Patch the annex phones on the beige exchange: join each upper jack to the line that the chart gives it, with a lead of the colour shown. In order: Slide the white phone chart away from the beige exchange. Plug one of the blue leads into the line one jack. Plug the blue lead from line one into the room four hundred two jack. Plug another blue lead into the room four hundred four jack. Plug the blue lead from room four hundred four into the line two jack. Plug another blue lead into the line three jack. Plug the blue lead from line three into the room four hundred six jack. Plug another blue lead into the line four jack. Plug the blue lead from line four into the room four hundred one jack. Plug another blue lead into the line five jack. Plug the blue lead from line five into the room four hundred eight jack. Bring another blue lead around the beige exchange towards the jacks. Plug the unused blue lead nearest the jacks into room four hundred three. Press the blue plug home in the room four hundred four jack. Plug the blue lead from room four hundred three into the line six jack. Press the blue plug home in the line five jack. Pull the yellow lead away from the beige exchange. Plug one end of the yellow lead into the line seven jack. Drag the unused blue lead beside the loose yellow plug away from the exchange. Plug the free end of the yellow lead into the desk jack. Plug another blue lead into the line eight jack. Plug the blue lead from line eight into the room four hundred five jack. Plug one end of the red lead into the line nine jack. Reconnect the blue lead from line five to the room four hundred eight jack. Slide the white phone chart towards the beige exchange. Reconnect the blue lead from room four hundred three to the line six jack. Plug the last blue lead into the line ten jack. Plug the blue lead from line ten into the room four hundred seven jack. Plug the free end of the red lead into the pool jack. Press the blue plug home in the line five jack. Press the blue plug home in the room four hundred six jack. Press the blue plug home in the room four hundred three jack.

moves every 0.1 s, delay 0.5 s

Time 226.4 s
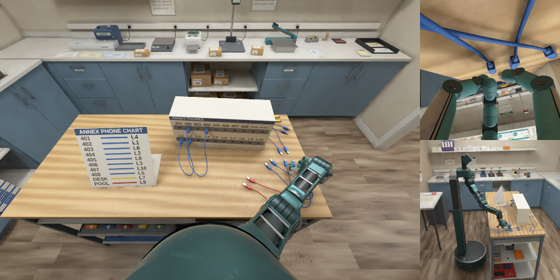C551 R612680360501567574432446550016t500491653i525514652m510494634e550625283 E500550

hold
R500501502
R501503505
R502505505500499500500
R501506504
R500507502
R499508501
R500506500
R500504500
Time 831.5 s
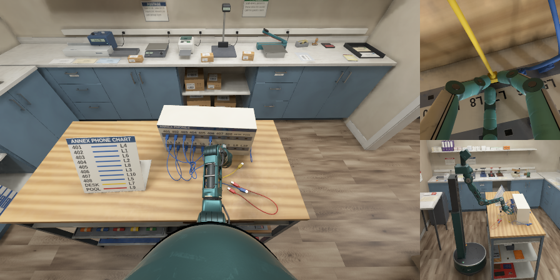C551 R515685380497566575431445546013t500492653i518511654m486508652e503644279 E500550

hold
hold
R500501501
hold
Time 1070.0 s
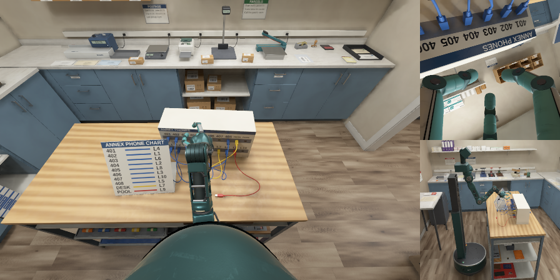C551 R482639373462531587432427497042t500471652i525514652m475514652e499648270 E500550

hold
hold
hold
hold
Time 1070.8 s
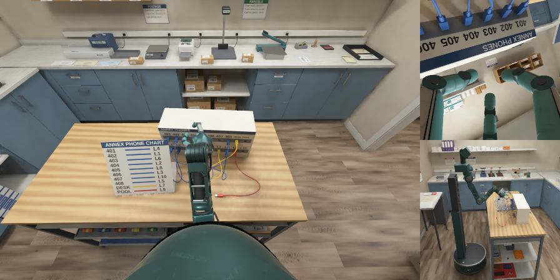C551 R482639373462531587432427497042t500471652i525514652m475514652e499648270 E500550

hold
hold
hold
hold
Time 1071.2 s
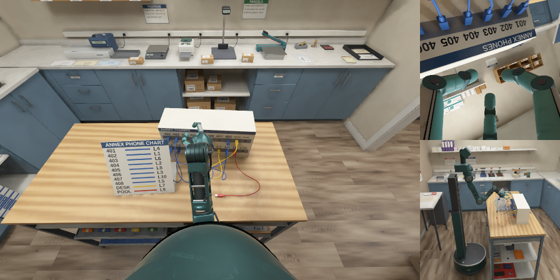C551 R482639373462531587432427497042t500471652i525514652m475514652e499648270 E500550

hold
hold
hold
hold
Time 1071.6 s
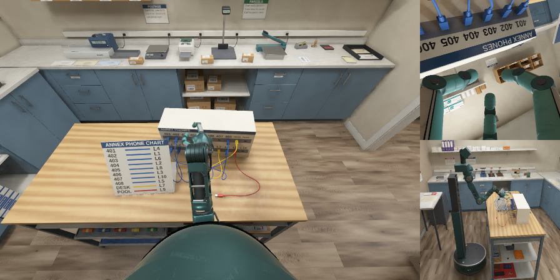C551 R482639373462531587432427497042t500471652i525514652m475514652e499648270 E500550

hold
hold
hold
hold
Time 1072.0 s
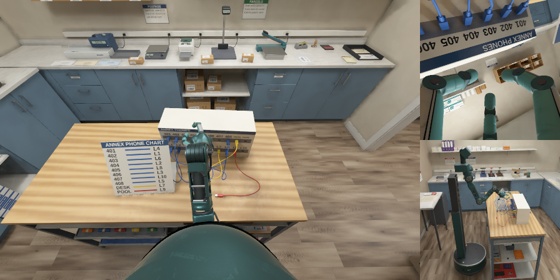C551 R482639373462531587432427497042t500471652i525514652m475514652e499648270 E500550

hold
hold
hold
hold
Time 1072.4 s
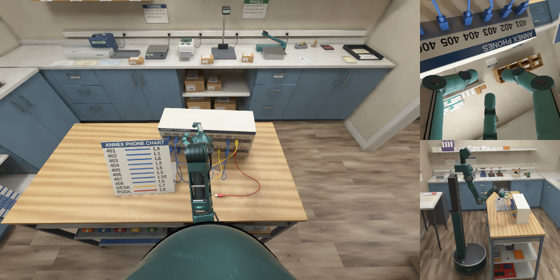C551 R482639373462531587432427497042t500471652i525514652m475514652e499648270 E500550

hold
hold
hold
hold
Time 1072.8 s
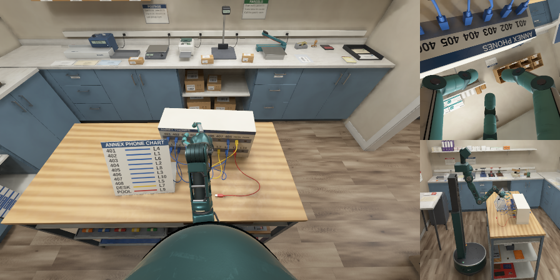C551 R482639373462531587432427497042t500471652i525514652m475514652e499648270 E500550

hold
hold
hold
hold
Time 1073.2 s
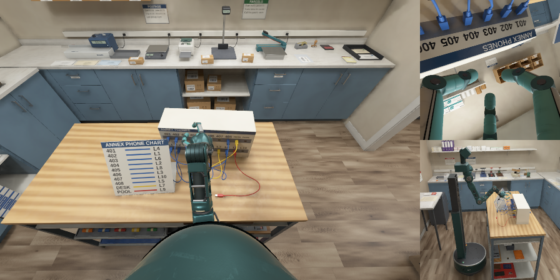C551 R482639373462531587432427497042t500471652i525514652m475514652e499648270 E500550

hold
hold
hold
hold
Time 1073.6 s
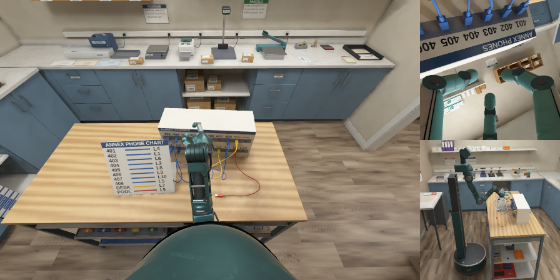C551 R482639373462531587432427497042t500471652i525514652m475514652e499648270 E500550

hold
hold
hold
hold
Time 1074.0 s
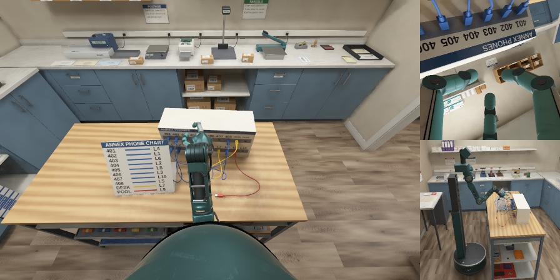C551 R482639373462531587432427497042t500471652i525514652m475514652e499648270 E500550

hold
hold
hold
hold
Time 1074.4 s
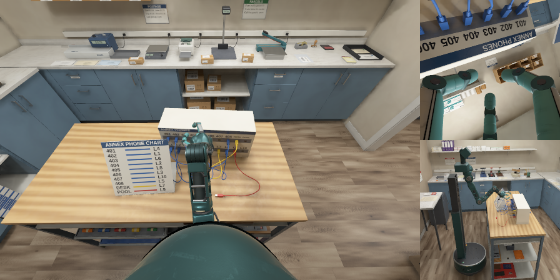C551 R482639373462531587432427497042t500471652i525514652m475514652e499648270 E500550

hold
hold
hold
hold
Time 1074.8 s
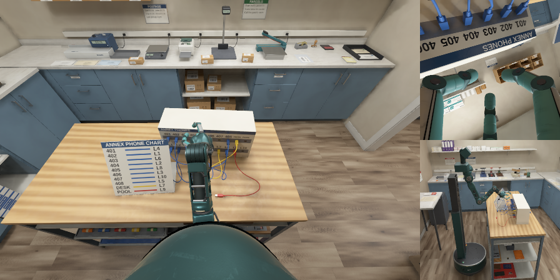C551 R482639373462531587432427497042t500471652i525514652m475514652e499648270 E500550

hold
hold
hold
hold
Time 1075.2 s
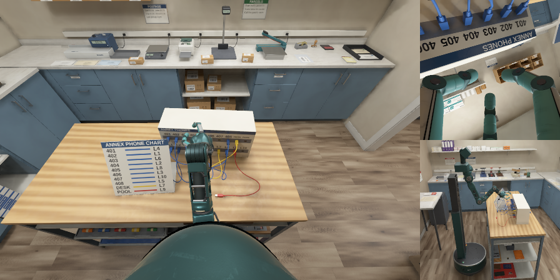C551 R482639373462531587432427497042t500471652i525514652m475514652e499648270 E500550

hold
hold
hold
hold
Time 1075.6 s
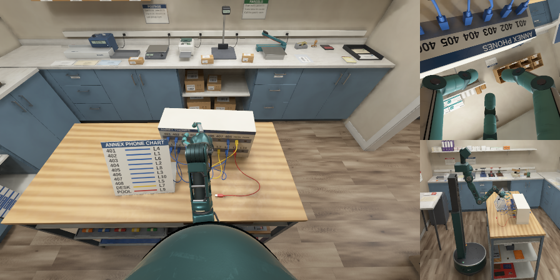C551 R482639373462531587432427497042t500471652i525514652m475514652e499648270 E500550

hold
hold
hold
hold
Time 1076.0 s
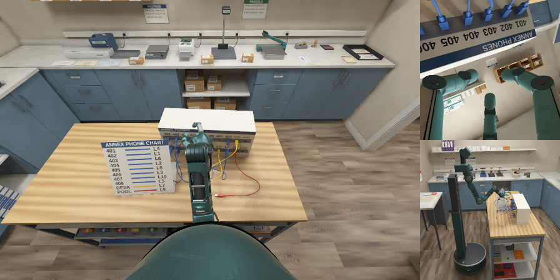C551 R482639373462531587432427497042t500471652i525514652m475514652e499648270 E500550

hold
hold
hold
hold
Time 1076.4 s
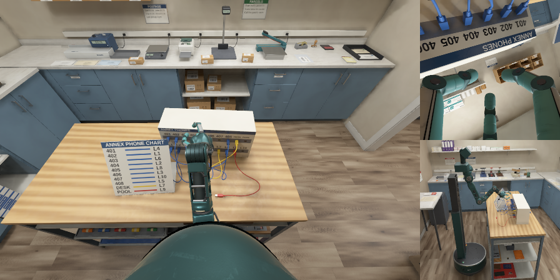C551 R482639373462531587432427497042t500471652i525514652m475514652e499648270 E500550

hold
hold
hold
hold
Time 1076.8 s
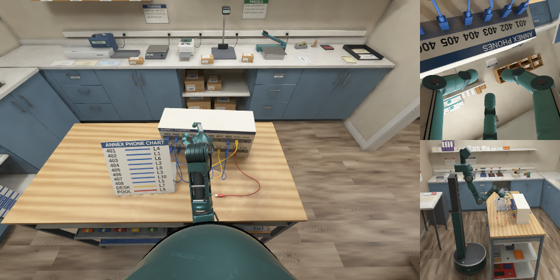C551 R482639373462531587432427497042t500471652i525514652m475514652e499648270 E500550

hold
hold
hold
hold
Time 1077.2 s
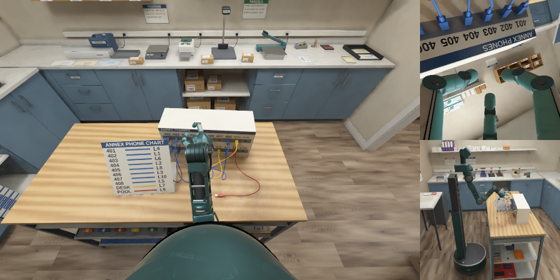C551 R482639373462531587432427497042t500471652i525514652m475514652e499648270 E500550

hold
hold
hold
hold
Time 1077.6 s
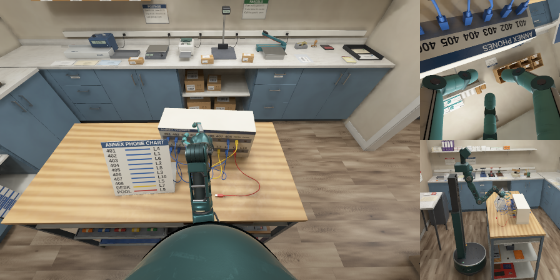C551 R482639373462531587432427497042t500471652i525514652m475514652e499648270 E500550

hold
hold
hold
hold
